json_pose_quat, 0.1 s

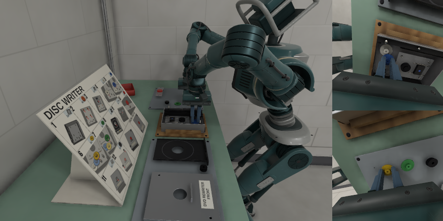R 359 -58 15, 0 1 -100, 100 0 0, 22. L 334 149 28, -1 0 -100, 100 1 -1, 12. Base. Camera 385 914 448, 8 -89 -45, -100 -9 -1
{"right": {"position": [0.359, -0.058, 0.015], "rotation": [0.000, -0.705, -0.709, -0.003], "gripper": 0.022}, "left": {"position": [0.334, 0.149, 0.028], "rotation": [0.001, -0.703, -0.712, 0.002], "gripper": 0.012}, "base": [0.000, 0.000, 0.000]}

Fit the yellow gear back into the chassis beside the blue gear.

{"right": {"position": [0.360, -0.058, 0.013], "rotation": [0.000, -0.705, -0.709, -0.004]}, "left": {"position": [0.333, 0.149, 0.026], "rotation": [0.002, -0.702, -0.712, 0.003], "gripper": 0.007}}
